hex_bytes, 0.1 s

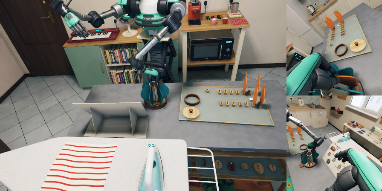R -422 425 1204, 38 90 18, 45 -1 -89, 96, tips 15 -12 123, 21 106 124, 4 106 125, -13 107 122, -28 104 102. L -26 783 1047, 4 100 -3, -98 3 -18, 0, tips 15 -38 125, 16 -52 126, 6 -44 66, -10 -41 59, -21 -41 53. Base. Camera 1764, -8 63 77, 99 13 0

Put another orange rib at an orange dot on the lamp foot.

8008008008008008000008008008008008008008008008008008008008008008008038028278018007E2FFF800800800800800800800800800800800800800800800800800800
